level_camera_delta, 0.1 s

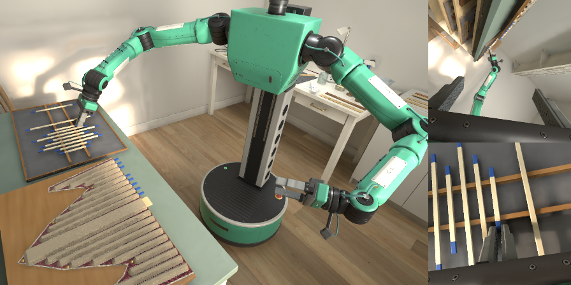R -540 602 932, -40 87 -30, -60 0 80, 7. L 230 501 514, -93 8 36, -27 -82 -50, 110. Base. Camera 628, 5 57 82, 100 -8 0

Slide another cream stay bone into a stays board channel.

R500495501500500500493 L500500500 B500500500
